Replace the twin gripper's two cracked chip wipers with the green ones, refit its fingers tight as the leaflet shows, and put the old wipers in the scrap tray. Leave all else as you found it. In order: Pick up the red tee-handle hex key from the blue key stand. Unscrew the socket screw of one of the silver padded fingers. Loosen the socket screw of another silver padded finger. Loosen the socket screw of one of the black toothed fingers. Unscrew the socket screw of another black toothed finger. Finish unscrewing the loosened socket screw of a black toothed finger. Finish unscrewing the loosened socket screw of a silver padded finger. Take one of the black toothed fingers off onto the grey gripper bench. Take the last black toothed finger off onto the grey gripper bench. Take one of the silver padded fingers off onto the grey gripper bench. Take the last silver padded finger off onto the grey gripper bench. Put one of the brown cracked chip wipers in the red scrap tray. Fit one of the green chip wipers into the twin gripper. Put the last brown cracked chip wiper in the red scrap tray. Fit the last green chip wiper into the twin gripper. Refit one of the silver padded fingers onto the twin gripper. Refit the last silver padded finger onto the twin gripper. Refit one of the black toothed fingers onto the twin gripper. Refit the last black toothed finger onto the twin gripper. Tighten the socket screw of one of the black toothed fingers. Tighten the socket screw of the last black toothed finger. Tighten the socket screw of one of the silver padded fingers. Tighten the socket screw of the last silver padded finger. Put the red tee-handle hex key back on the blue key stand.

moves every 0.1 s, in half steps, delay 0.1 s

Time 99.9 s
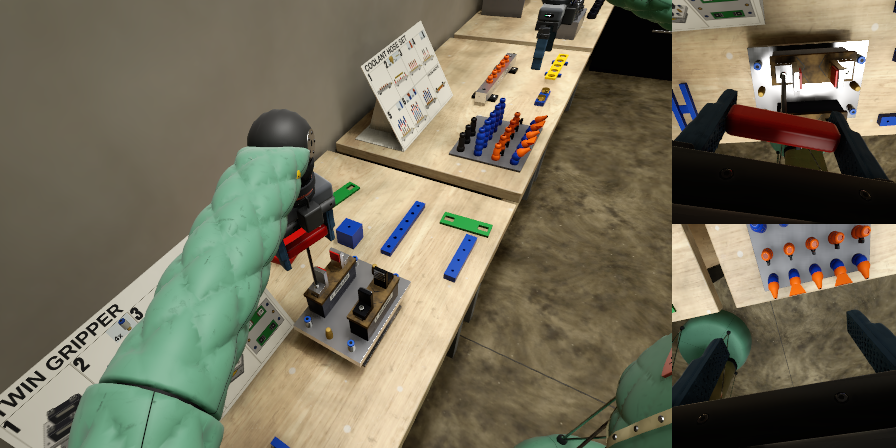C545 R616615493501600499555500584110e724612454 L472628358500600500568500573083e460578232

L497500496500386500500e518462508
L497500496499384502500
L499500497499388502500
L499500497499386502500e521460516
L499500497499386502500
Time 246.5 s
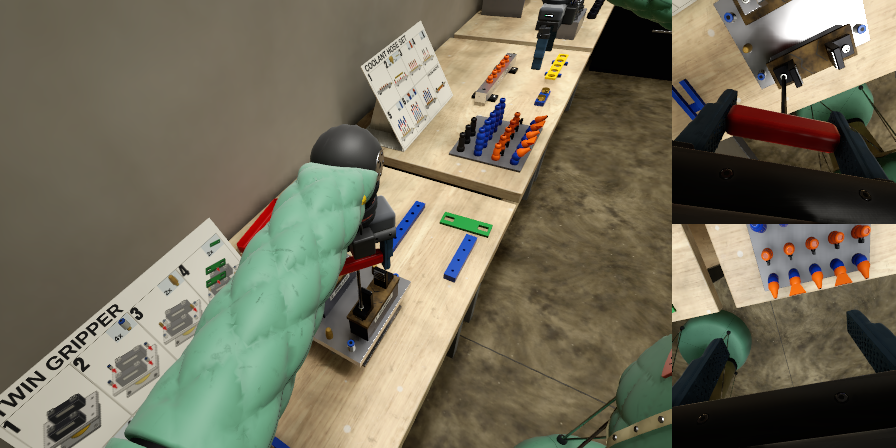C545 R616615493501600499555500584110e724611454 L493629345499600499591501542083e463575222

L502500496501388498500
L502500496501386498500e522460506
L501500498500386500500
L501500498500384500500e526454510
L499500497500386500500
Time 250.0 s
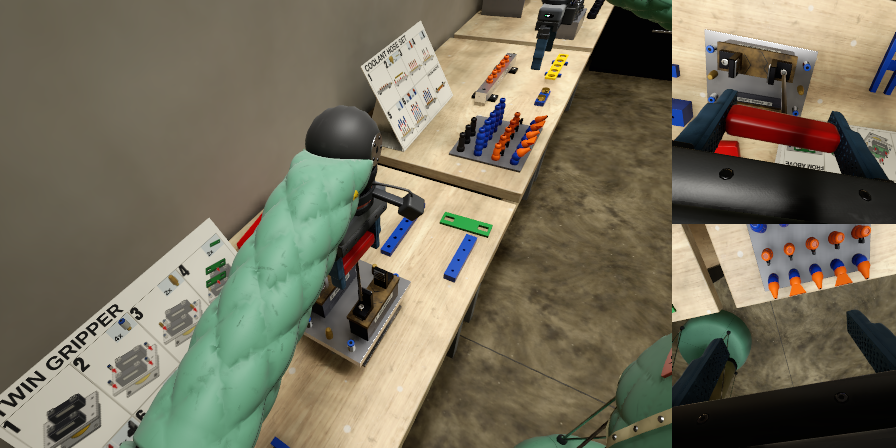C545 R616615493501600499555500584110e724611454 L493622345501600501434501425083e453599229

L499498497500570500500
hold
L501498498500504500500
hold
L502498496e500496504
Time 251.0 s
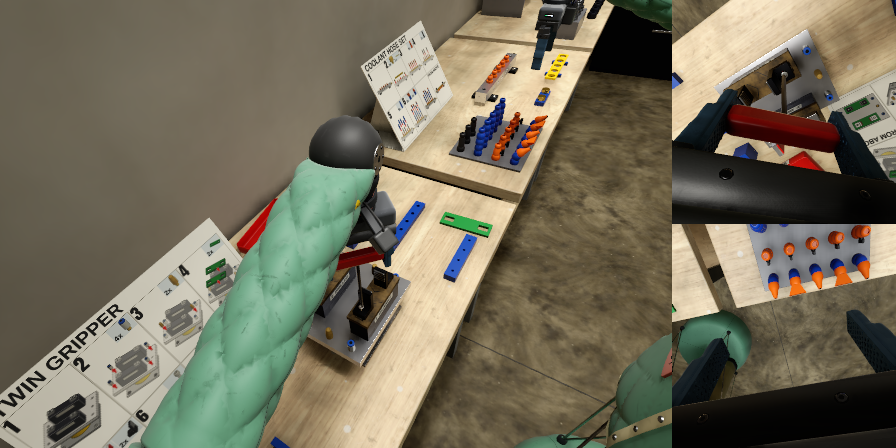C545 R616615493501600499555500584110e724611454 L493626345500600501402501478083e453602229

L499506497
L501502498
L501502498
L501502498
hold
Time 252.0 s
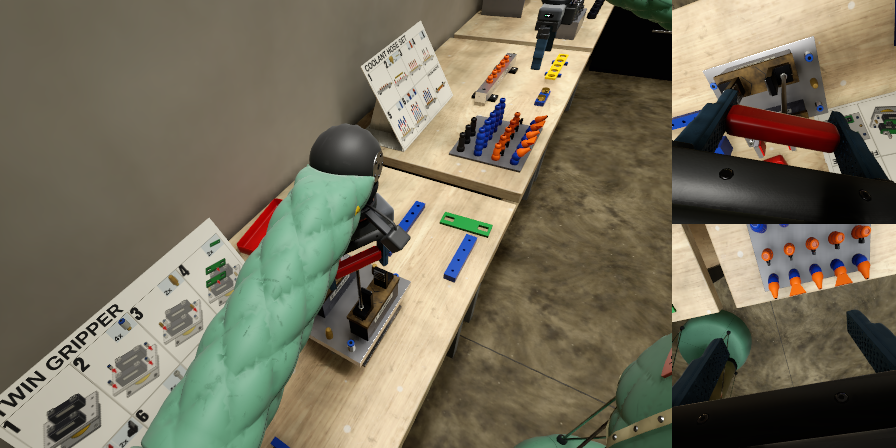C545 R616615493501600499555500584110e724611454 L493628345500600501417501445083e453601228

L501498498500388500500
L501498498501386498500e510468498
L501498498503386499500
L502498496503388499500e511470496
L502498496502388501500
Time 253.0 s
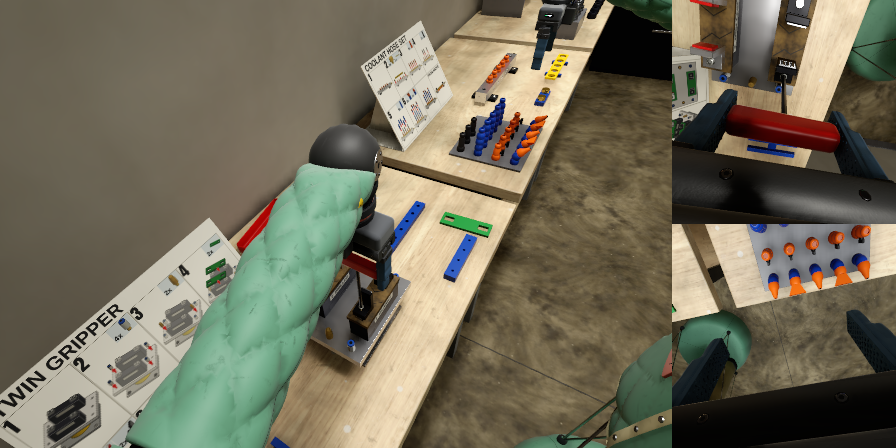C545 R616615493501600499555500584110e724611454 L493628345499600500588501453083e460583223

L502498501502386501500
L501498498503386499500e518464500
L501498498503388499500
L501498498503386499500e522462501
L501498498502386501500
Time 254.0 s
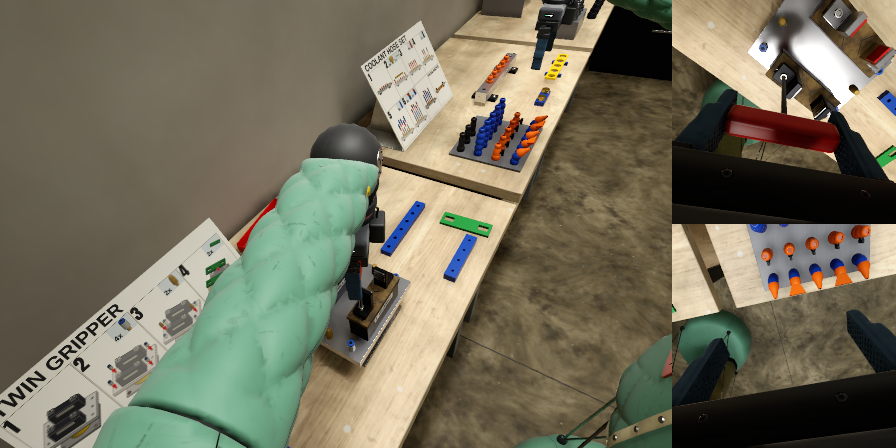C545 R616615493501600499555500584110e724611454 L493628345500600500500500600083e471561221

L501498498500386500500
L501496498500398500500e533454515
L499494497501440498500
L500488496503490499500
L500470496502524501500
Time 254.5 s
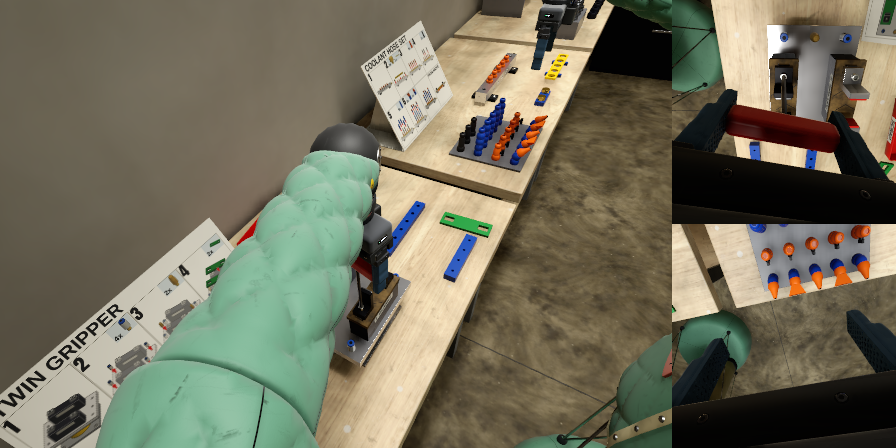C545 R616615493501600499555500584110e724611454 L493628345501600500429501571083e480549221

L503458495502542501500
L504470495500570500500
L504488497500596500500e467540513
L500498500499610502500e464546516
L500498500499612502500
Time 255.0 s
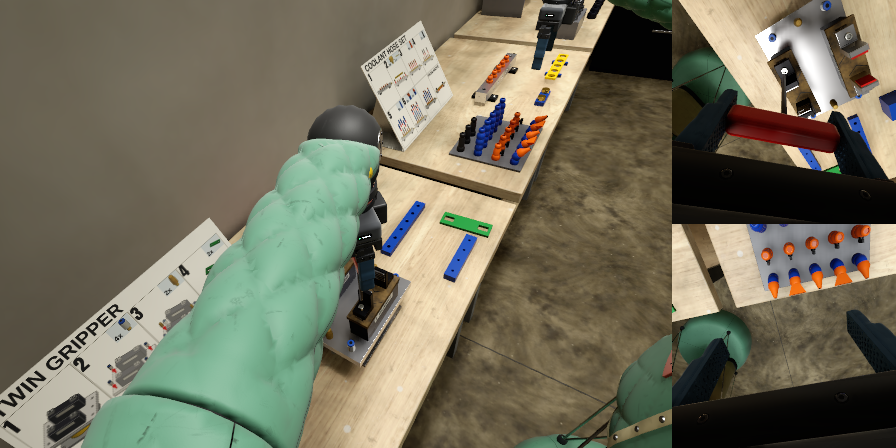C545 R616615493501600499555500584110e724611454 L493622344500600500483500598083e476555219

L501498498500612500500e466548515
L502498496500614500500
L502498496500614500500
L502498496500614500500e473544516
L500498496500614500500
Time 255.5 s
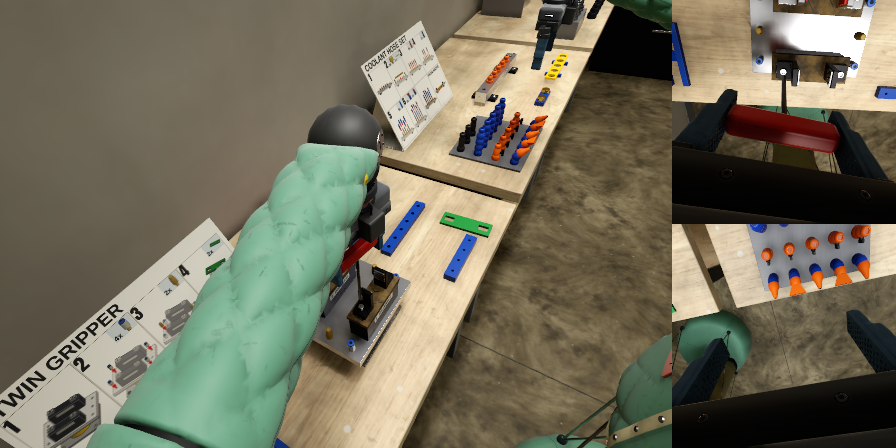C545 R616615493501600499555500584110e724611454 L493622345499600500575501566083e467567221

L500498496500614500500
L502500496500614500500e475544519
L501498498500614500500
L501496498500614500500e480538519
L499498497500614500500
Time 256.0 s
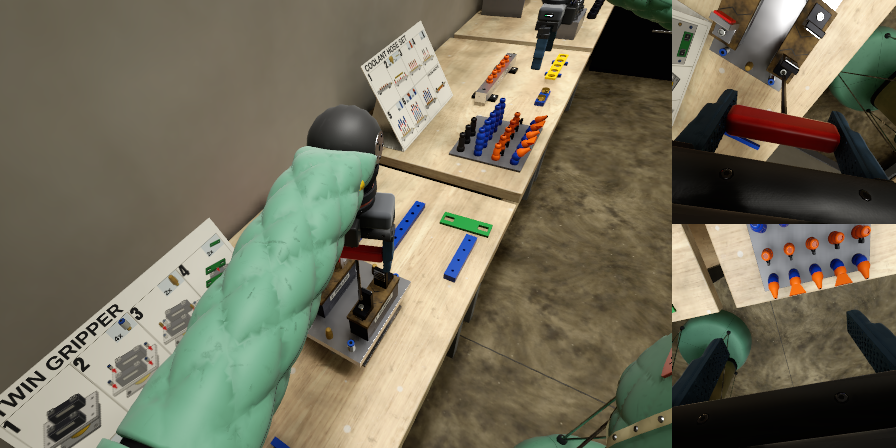C545 R616615493501600499555500584110e724611454 L493622345499600500595501469083e462578222

L500498496500616500500e481540517
L502498496500614500500
L502498496499612502500e484536521
L501498498500612500500
L501498498500614500500e485538522
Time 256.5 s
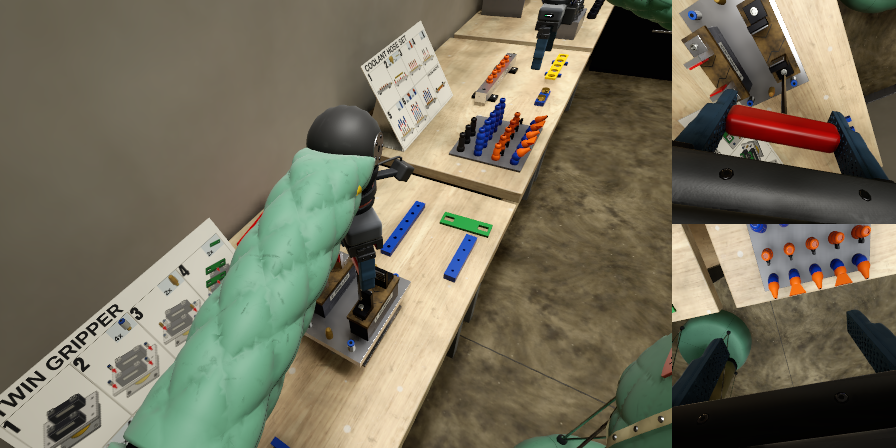C545 R616615493501600499555500584110e724611454 L493622345499600501521501402083e457588225

L499498497500614500500
L500498496499614502500e486536520
L502498496500612500500
L501498498500614500500e488534521
L501498498500608500500
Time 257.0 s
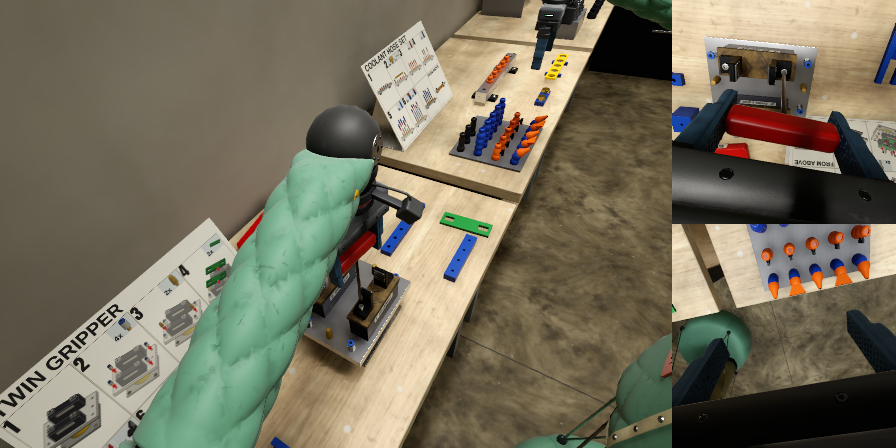C545 R616615493501600499555500584110e724611454 L493622345500600501426501432083e454598228

L501496498499566502500
L502498496500526500500
L502496496500504500500
hold
hold
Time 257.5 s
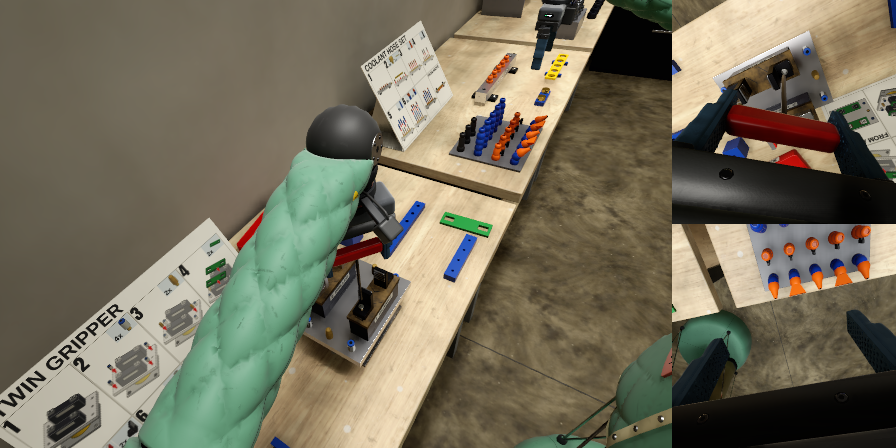C545 R616615493501600499555500584110e724612454 L493622345500600501406501467083e452602230

hold
L500510496500510500500
L500520496500520500500
L500522496500524500500
L499516497500522500500
L499508497500514500500
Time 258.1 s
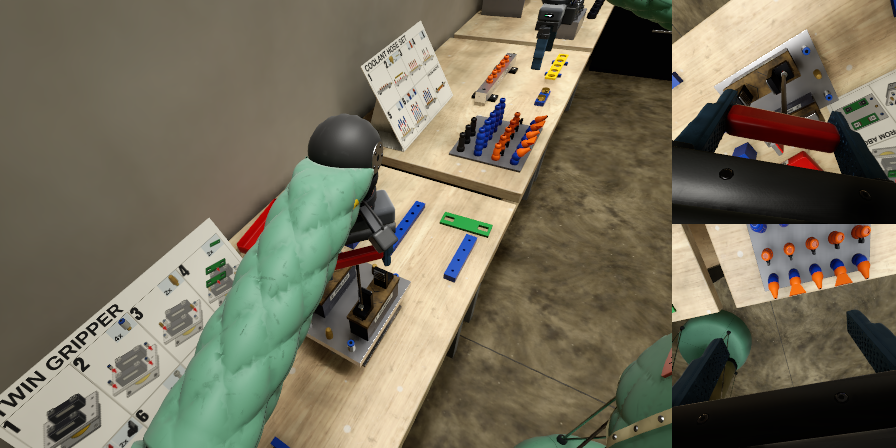C545 R616615493501600499555500584110e724611454 L493626345501600500402501478083e452605230

L499504497
L500504496e499502502
L502504496
L501502498
hold
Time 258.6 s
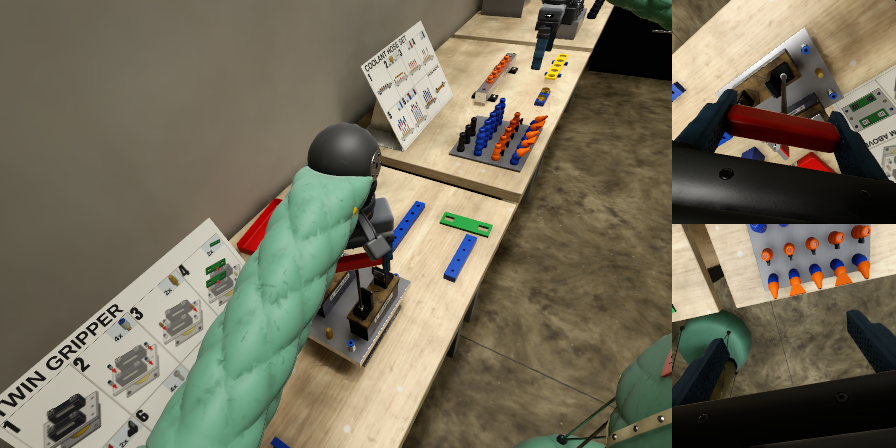C545 R616615493501600499555500584110e724612454 L493628345501600501401501484083e451606230

hold
hold
L500498496502458501500
L502498496502416501500e504480495
L502498496502396501500
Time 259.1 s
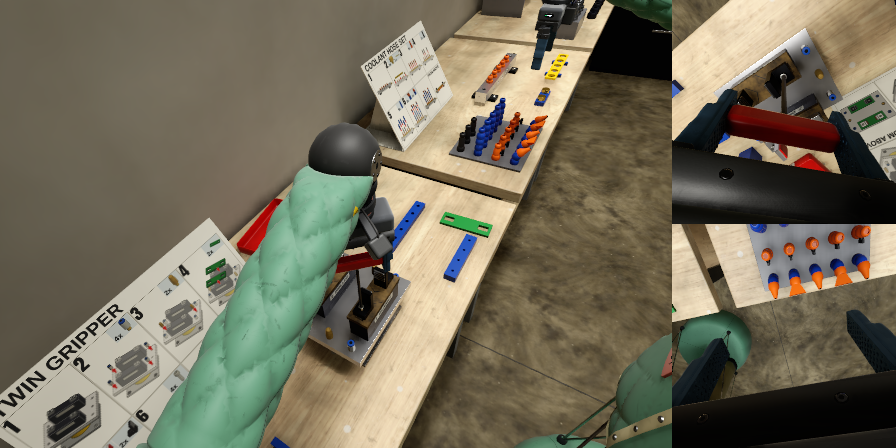C545 R616615493501600499555500584110e724612454 L493628345501600500404501474083e452606230

L501498498500396500500e507470499
L501498498500394500500
L501498498502396501500
L502498496502394501500e508474497
L501498498503396499500
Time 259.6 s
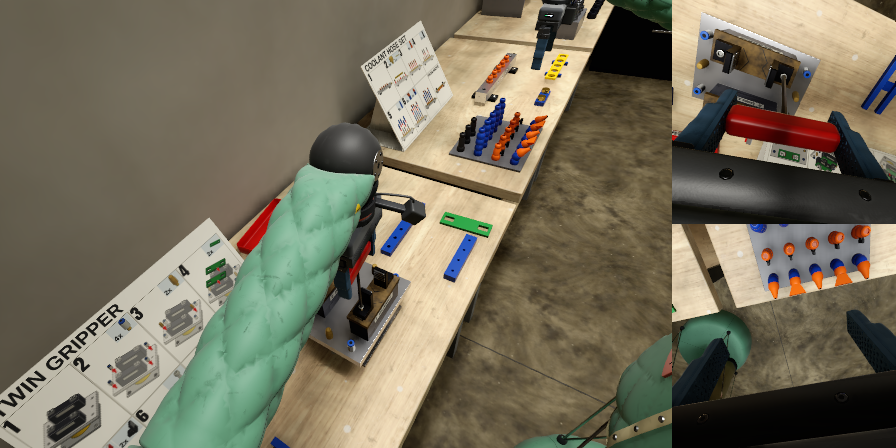C545 R616615493501600499555500584110e724612454 L493628345499600501466500406083e454598227

L501498498502394501500e510468498
L501500498502396501500
L503500499502396501500e511468501
L503500499502394501500
L503500499503394499500e512470499
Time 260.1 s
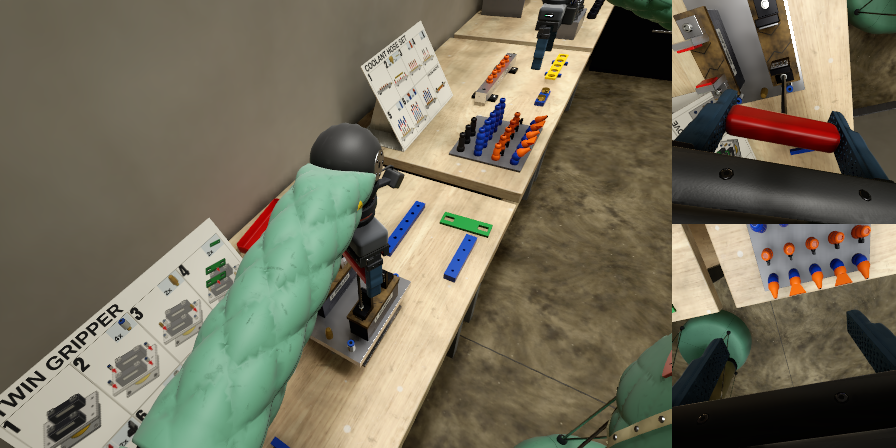C545 R616615493501600499555500584110e724612454 L493628345499600500558501419083e457589225

L501500498503394499500
L501500498503396499500e513470501
L501500498503394499500
L501500498502396501500e514468502
L501500498502394501500
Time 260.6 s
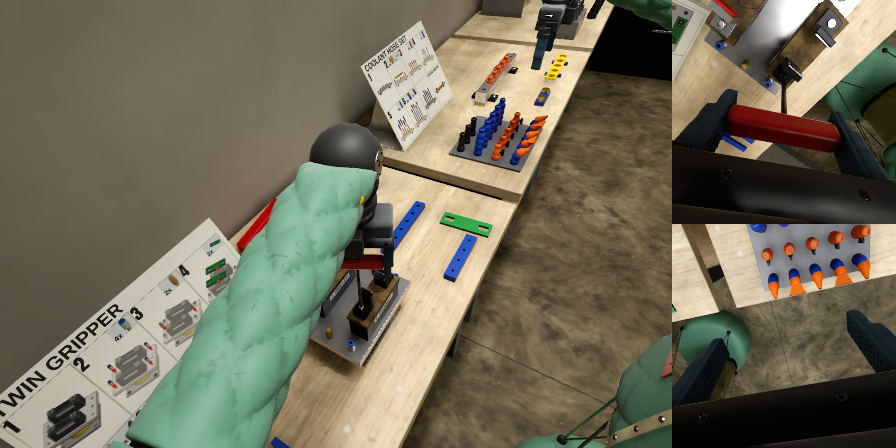C545 R616615493501600499555500584110e724611454 L493628345499600500600501501083e460580223

L501500498500394500500e515466505
L499500497503394499500
L499500497502394501500e518464504
L499500497502396501500
L499500497500396500500e521460508
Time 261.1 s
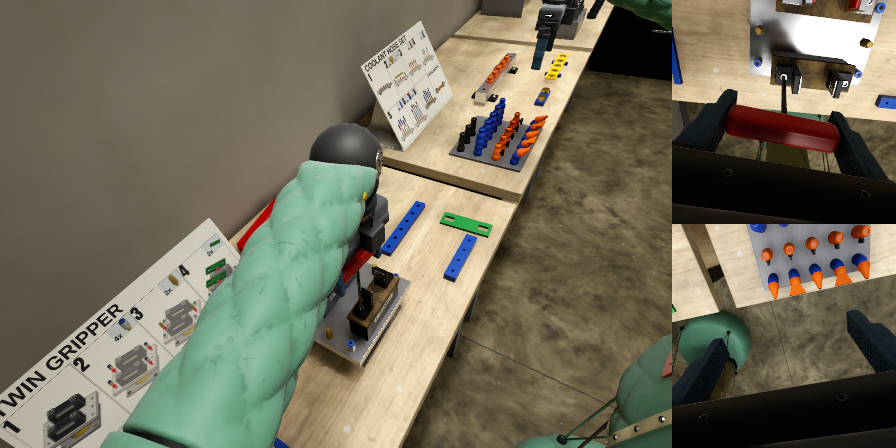C545 R616615493501600499555500584110e724611454 L492628345499600499556501583083e465571221

L499500497503394499500
L501500498502392501500
L501498498502400501500e525458512
L501498498500436500500
L501498498500476500500
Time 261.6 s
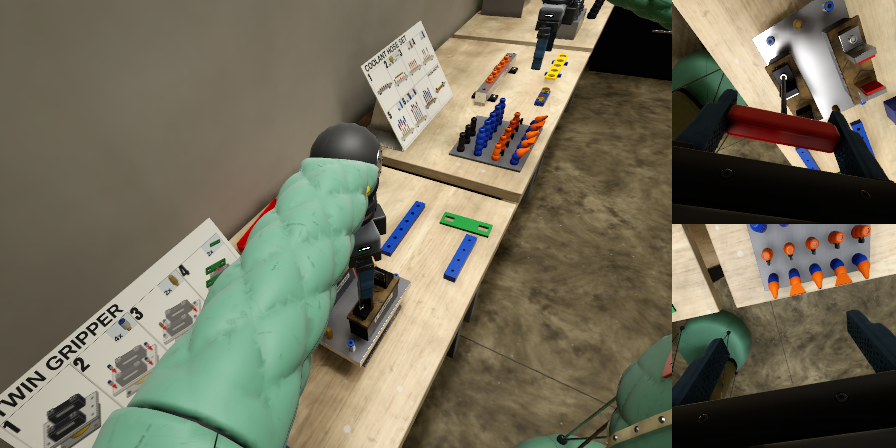C545 R616615493501600499555500584110e724611454 L493628345500600499466501594083e472560221

hold
hold
L500490496503508499500
L500480496502518501500
L502462496502528501500
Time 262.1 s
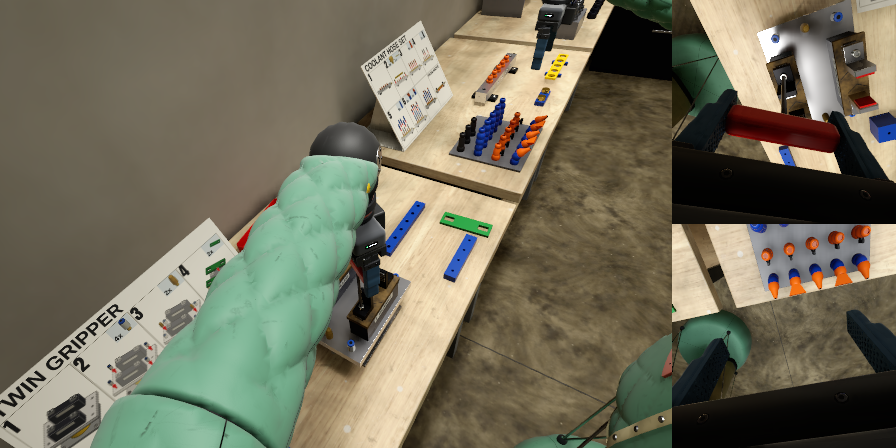C545 R616615493501600499555500584110e724611454 L493628345500600499457501590083e473559221

L507450503500534500500
L523454531500538500500
L542468562500538500500
L554486578500538500500e499484601
L555502576500538500500
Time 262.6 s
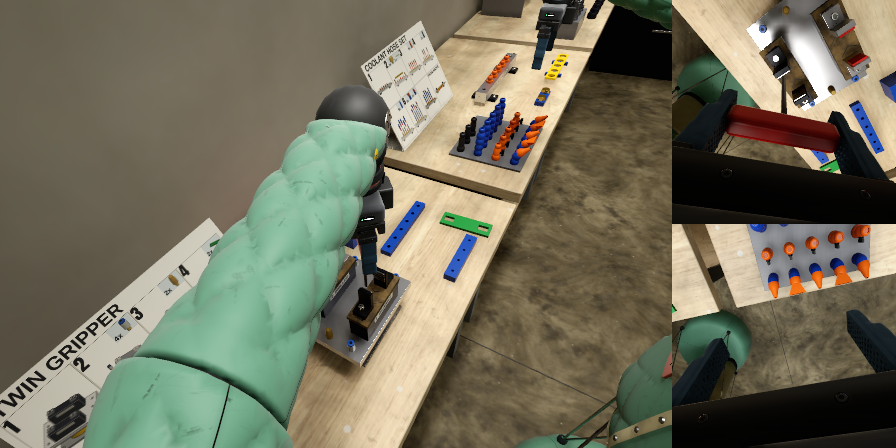C545 R616615493501600499555500584110e724611454 L497618351500600500486500599083e472557227

L537516548502538501500
L518528522503544499500
L505520503501568498500
L502508496500594500500e469548523
L502500496500610500500e471550519
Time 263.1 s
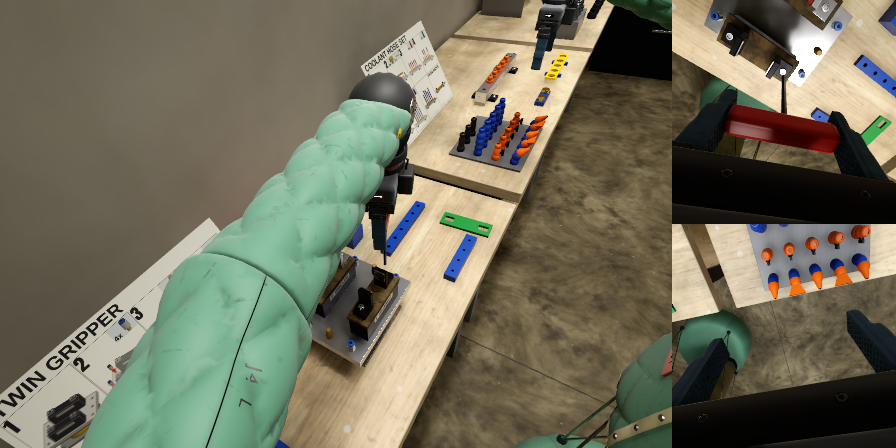C545 R616615493501600499555500584110e724611454 L505622363500600499529501596083e469561242

L502498496500612500500
L500498496500610500500
L500498496500612500500e474550519
L500498496500612500500
L499498497500612500500
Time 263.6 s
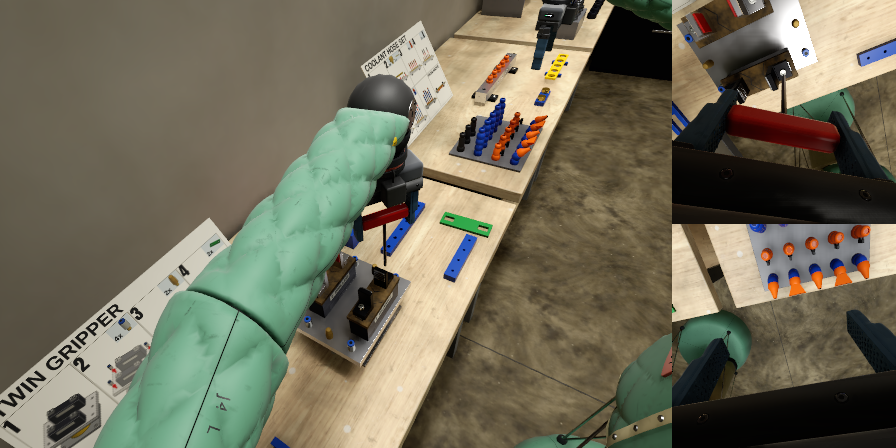C545 R616615493501600499555500584110e724611454 L505623363499600500596501527083e462574244

L499498497500610500500e481546522
L499498497500614500500
L502496496500612500500
L502500496500612500500e484546524
L501498498500610500500
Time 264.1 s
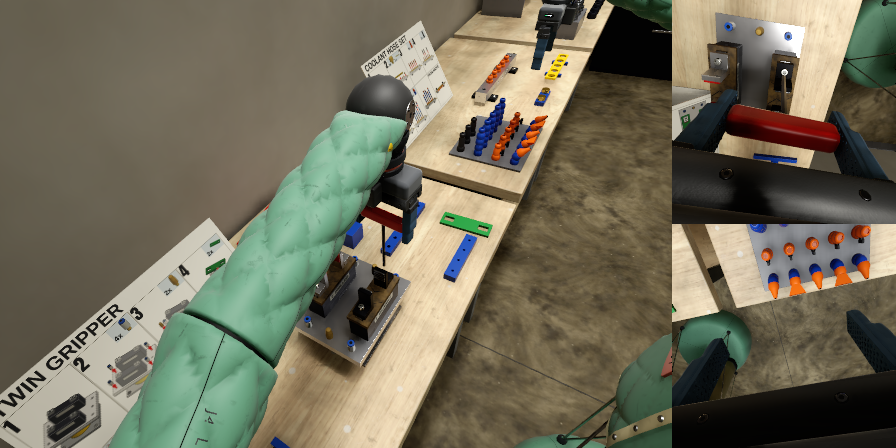C545 R616615493501600499555500584110e724611454 L505623363499600500573501431083e457586247

L502498496499612502500
L502498496500612500500e487542523
L502498496500612500500
L502496496500614500500
L502498496500612500500e490546526
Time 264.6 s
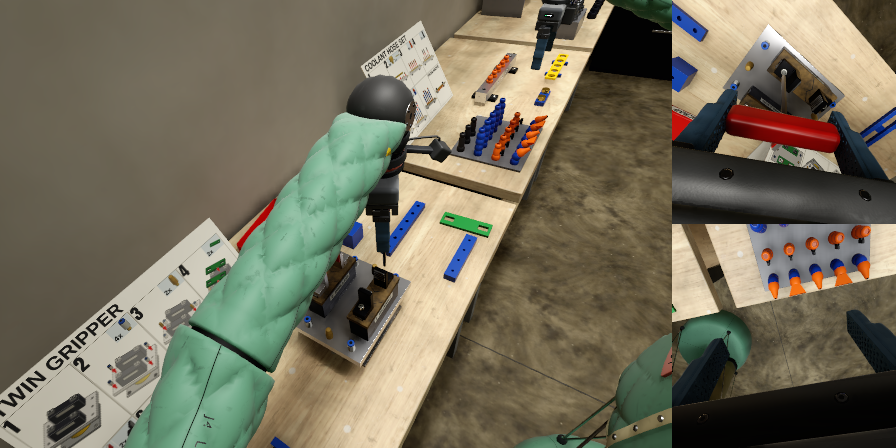C545 R616615493501600499555500584110e724611454 L505623363500600501481501402083e454596251

L499498497500612500500
L501496498499606502500e493534523
L501498498499570502500
hold
hold
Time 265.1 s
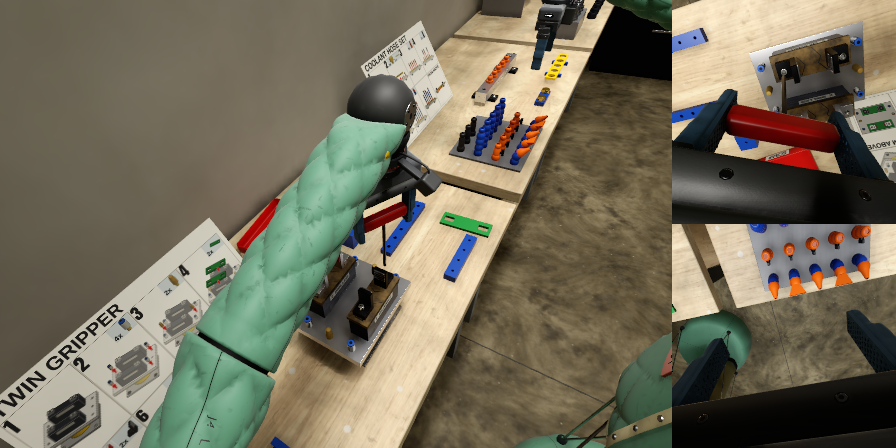C545 R616615493501600499555500584110e724611454 L505623363500600501411500454083e452605255

hold
L500508496500492500500e503486495
L500518496500484500500e505470485
L500518496501478498500e505476489
L502512496503480499500
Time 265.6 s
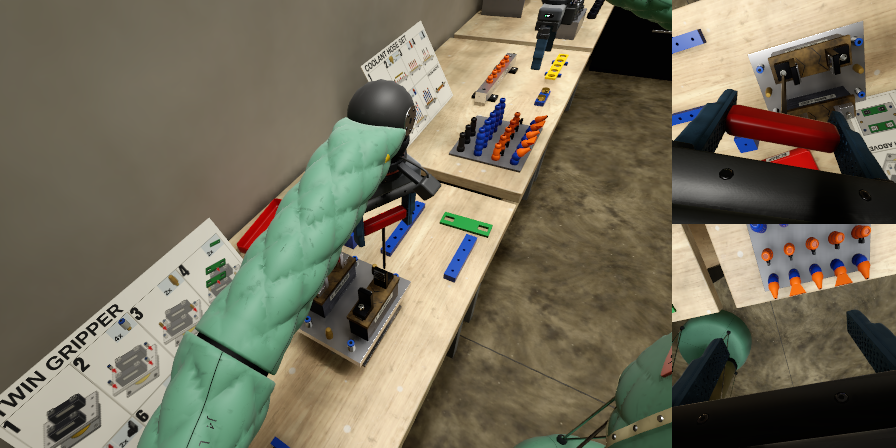C545 R616615493501600499555500584110e724611454 L505625363500600500413500451083e453601252

L501510498500488500500
L501506498500496500500
L499506497
L499504497
L499502497
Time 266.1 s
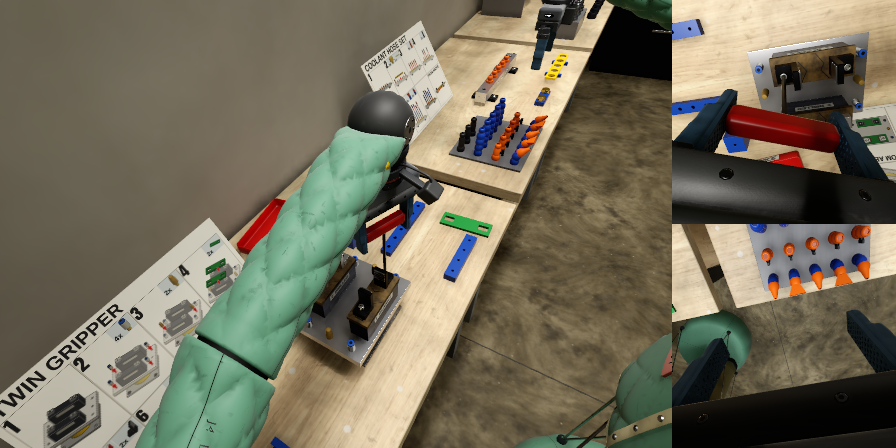C545 R616615493501600499555500584110e724611454 L505628363500600501418501443083e453601251

hold
hold
L501500498502454501500
L501500498502410501500e507474499
L501500498502390501500
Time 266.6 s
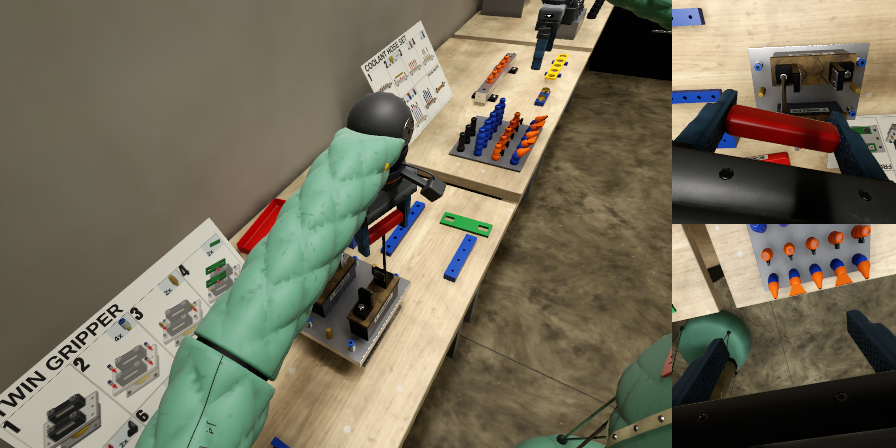C545 R616615493501600499555500584110e724611454 L505628363501600501433501426083e453600251

L501500498502390501500e511466496
L503500499502390501500
L503500499502390501500e512464499
L501500498502392501500
L501500498503392499500e512466497
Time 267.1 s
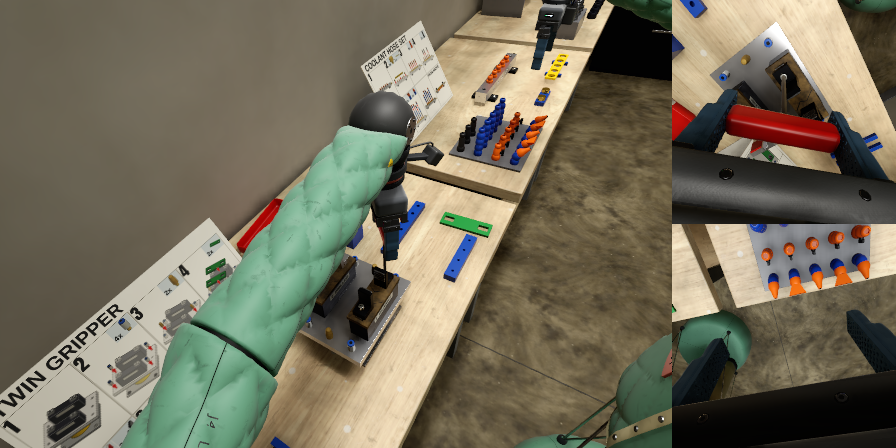C545 R616615493501600499555500584110e724611454 L505628363499600500526501403083e456590248

L501500498503390499500
L501500498502390501500e516460499
L501498498502392501500
L501498498500388500500e520456500
L502498496500390500500
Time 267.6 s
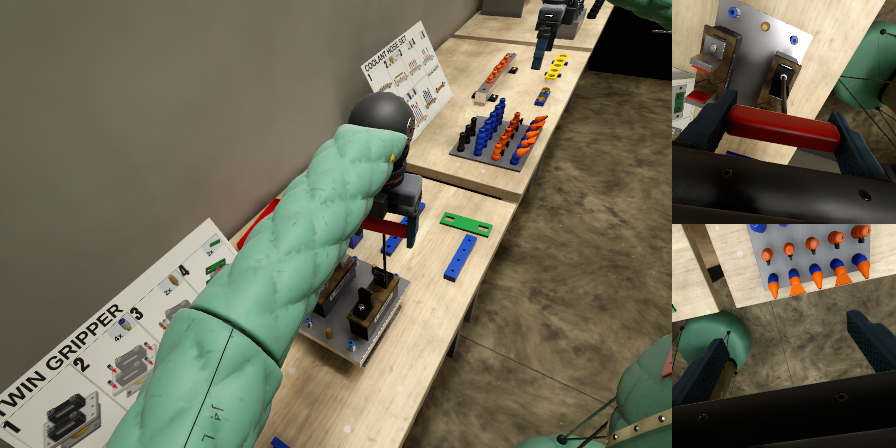C545 R616615493501600499555500584110e724611454 L505628363499600500595501470083e460579245

L502498496502392501500
L502498496502390501500e523456502
L501498498500390500500
L501498498500388500500e526452506
L501498498501390498500
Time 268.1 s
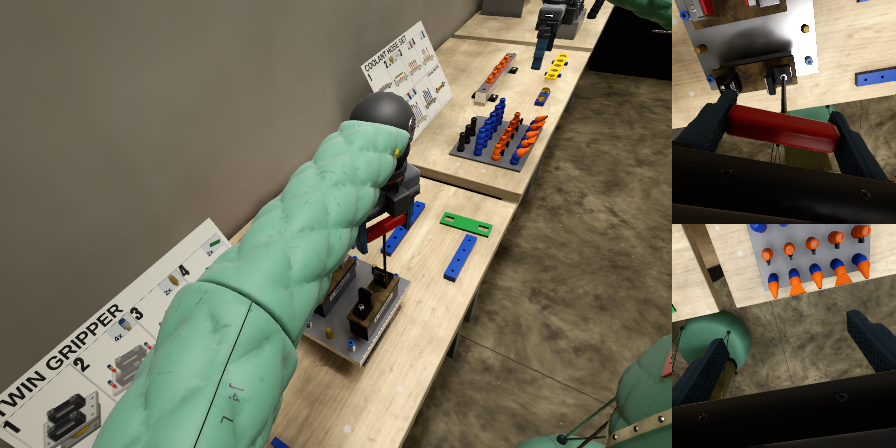C545 R616615493501600499555500584110e724611454 L505628363499600499577501564083e466567243

L502498496501388498500e531452506
L502498496500390500500
L502498496500388500500
L502498496500388500500e538450509
L502498496501390498500
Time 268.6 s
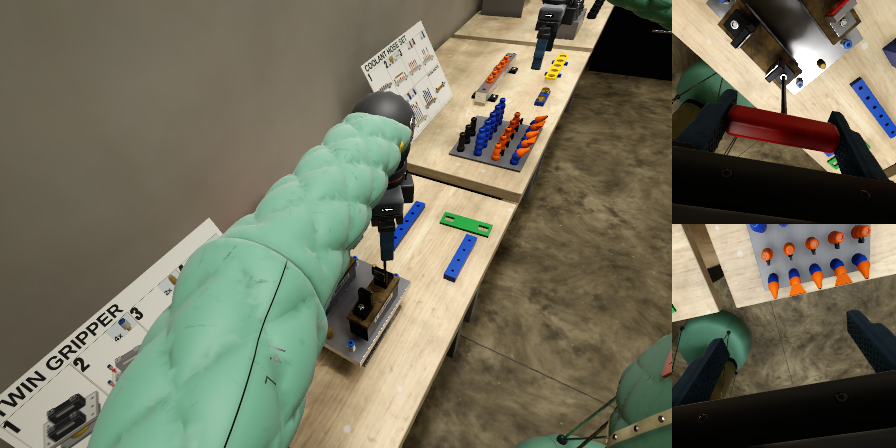C545 R616615493501600499555500584110e724611454 L505628363500600499486501599083e474554242

L501496498501400498500
L499494497500444500500
L499486497500492500500
L501470498502522501500
L502458496502540501500e491508505
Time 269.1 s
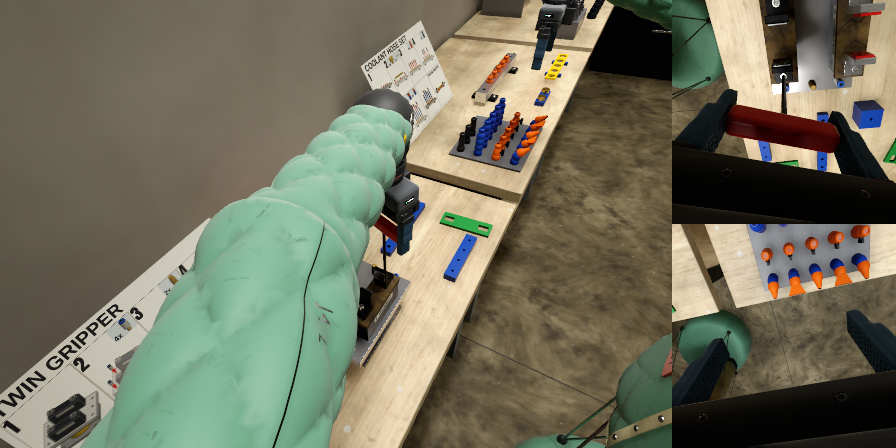C545 R616615493501600499555500584110e724611454 L505627363500600500440501580083e481545242

L502470496500570500500e476526509
L502486496500598500500e460548514
L499500497500610500500e455560516
L499498497500612500500
L502498496500612500500
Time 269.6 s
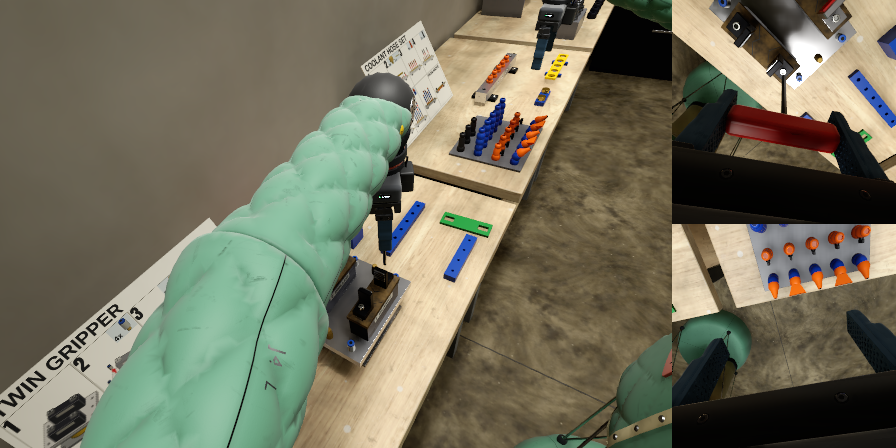C545 R616615493501600499555500584110e724611454 L505622363500600500512500599083e475553240

L504498497500614500500e464556521
L501498498499612502500
L501496498499614502500
L500498496500616500500e469554519
L500498496500614500500
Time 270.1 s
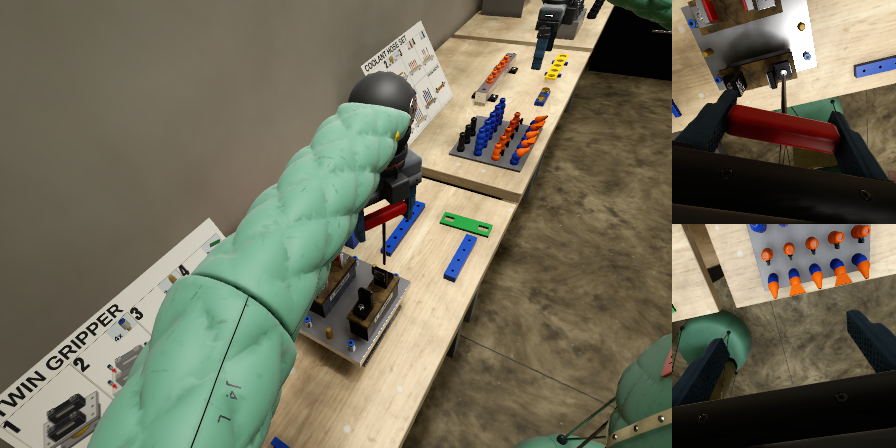C545 R616615493501600499555500584110e724611454 L505622363499600500591501540083e466567243

L502498496500614500500e475550519
L502500496500614500500
L502500496500614500500e478550523
L502500496500616500500
L502498496500614500500e482546525
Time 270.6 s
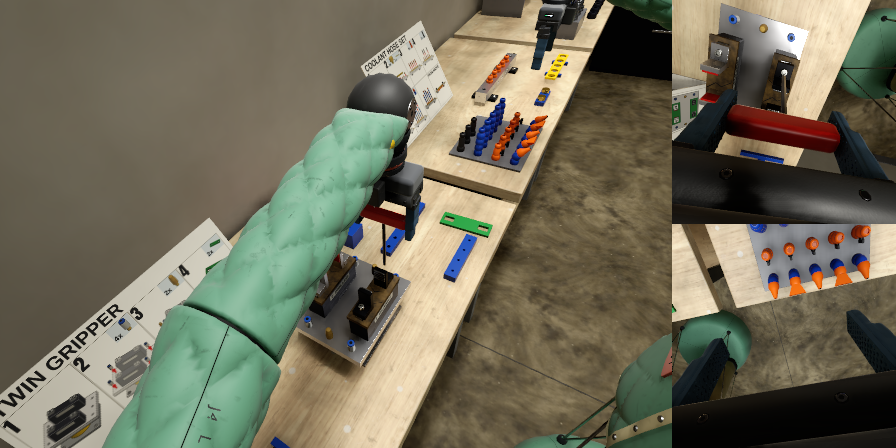C545 R616615493501600499555500584110e724611454 L505622363499600501581501441083e459580245

L502498496500612500500
L502496496499614502500e485544526
L501498498499612502500
L502498496500616500500e488544525
L502498496500614500500
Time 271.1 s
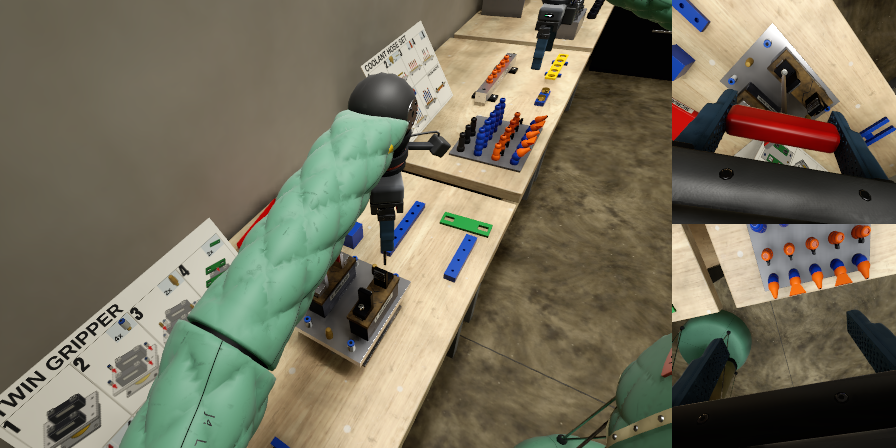C545 R616615493501600499555500584110e724611454 L505622363499600501491501400083e455591249

L500496496500616500500e491540524
L499498497499612502500
L499496497499612502500
L499498497500606500500e493542525
L501498498500568500500
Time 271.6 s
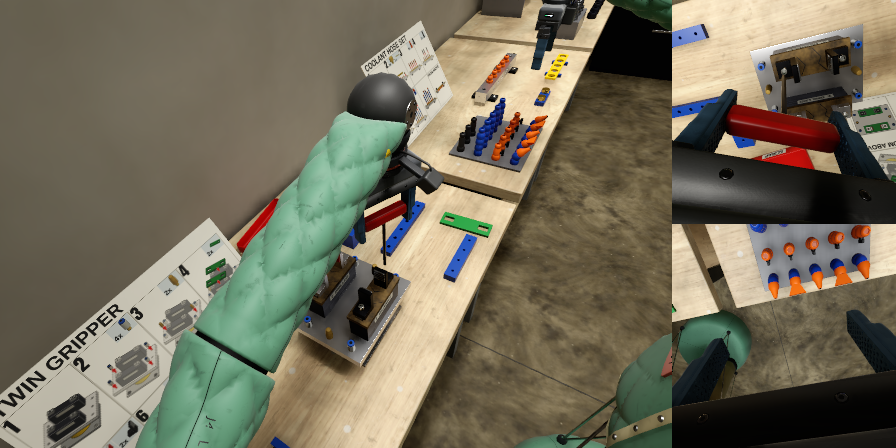C545 R616615493501600499555500584110e724611454 L505622363500600501410501457083e452602253

hold
hold
L500496496500500500500
hold
hold
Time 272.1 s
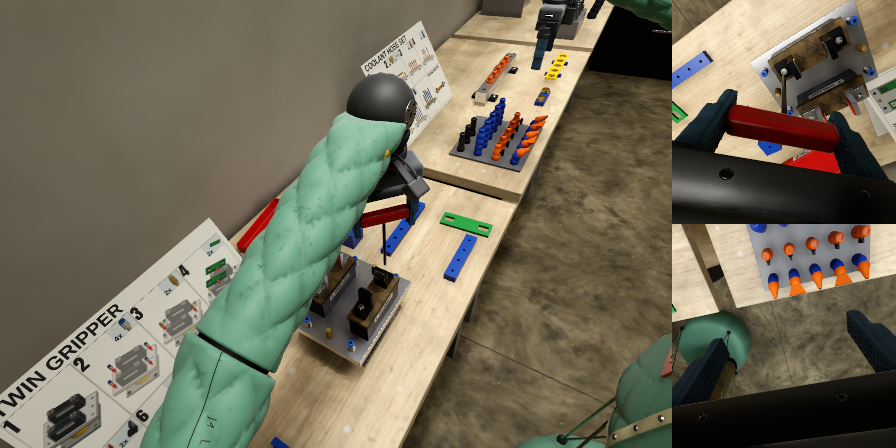C545 R616615493501600499555500584110e724612454 L505622363501600501403501476083e452605254

L502512496500510500500e502492501
L502522496500520500500e503484493
L500522496500524500500e502494496
L500514496500522500500e498508504
L499506497500514500500
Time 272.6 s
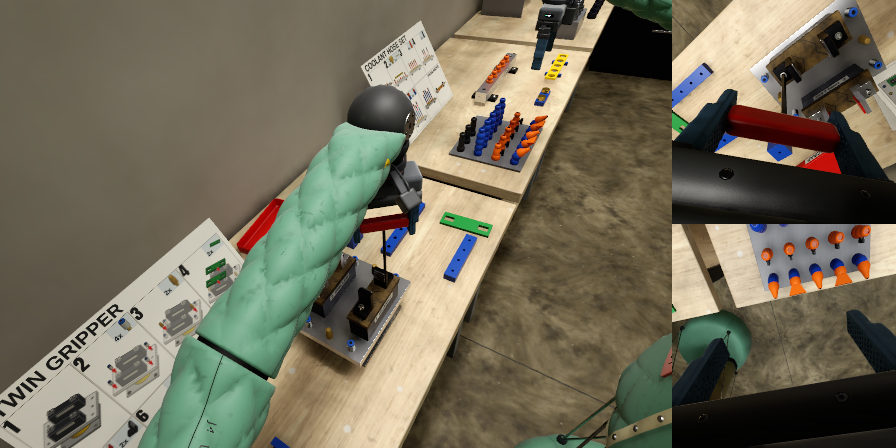C545 R616615493501600499555500584110e724612454 L505626363501600500401501489083e452602252

L499504497
L499504497
L500504496
L500504496
hold
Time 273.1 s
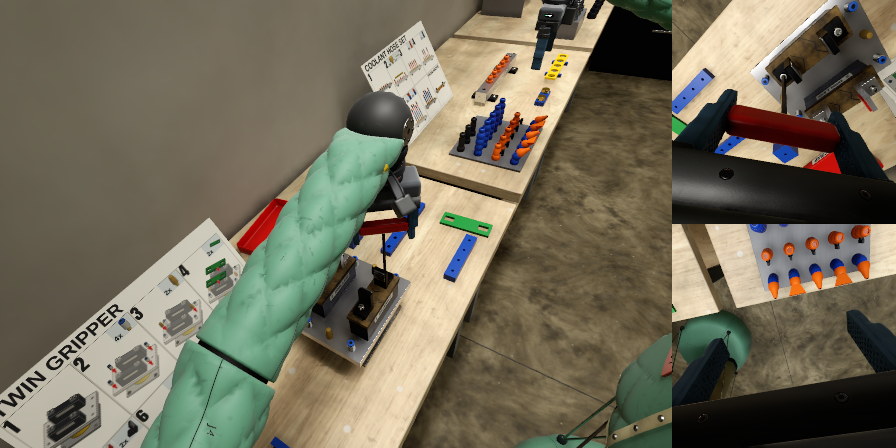C545 R616615493501600499555500584110e724612454 L505628363501600501400501494083e452604252

hold
L499498497499456502500
L499498497499414502500e506474501
L502498496500394500500
L502498496499392502500e509464495
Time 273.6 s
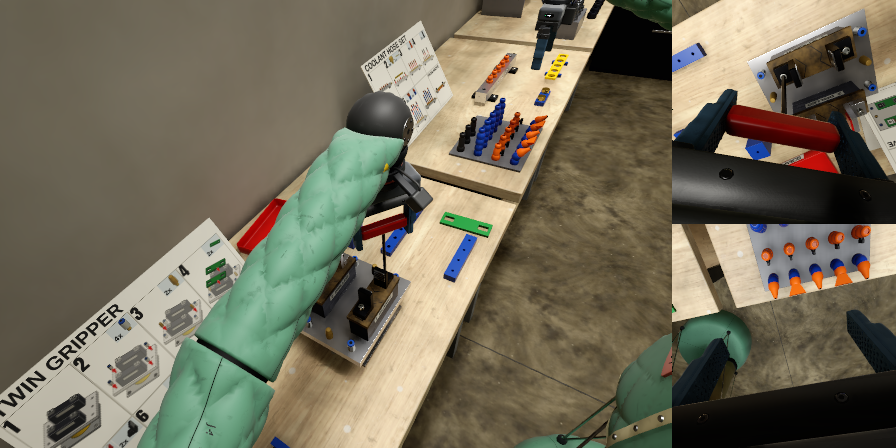C545 R616615493501600499555500584110e724611454 L505628363501600501410501456083e452602251

L502498496499392502500
L501498498500394500500e510464498
L499498497500392500500
L499500497500392500500e512462497
L500500496500394500500
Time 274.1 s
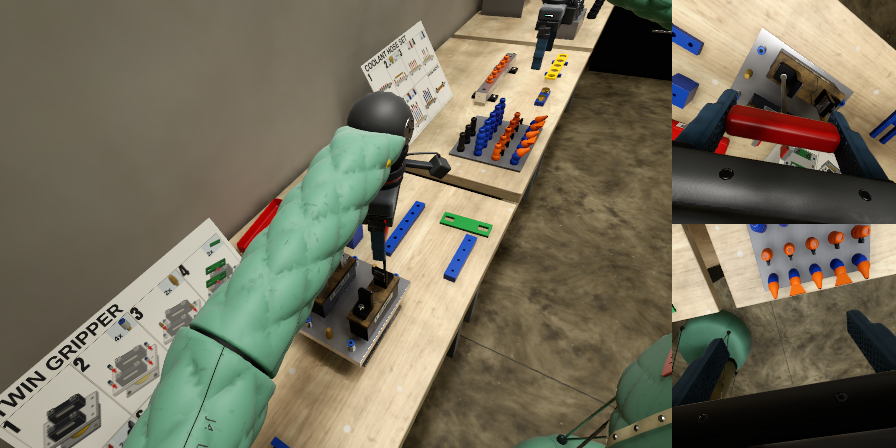C545 R616615493501600499555500584110e724611454 L505628363500600501487501401083e455592248

L500500496500392500500
L501500498500394500500e513464500
L501498498499392502500
L501498498499394502500
L501498498501392503500e517460501
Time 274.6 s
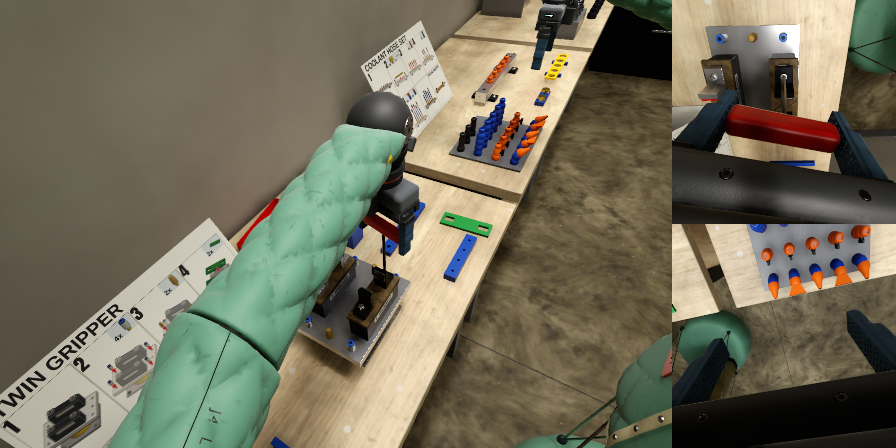C545 R616615493501600499555500584110e724611454 L505628363500600500575500434083e459581245

L501498498502392501500
L499498497502400501500e520458500
L499496497500444500500
L501490498499492502500
L501472498501522503500
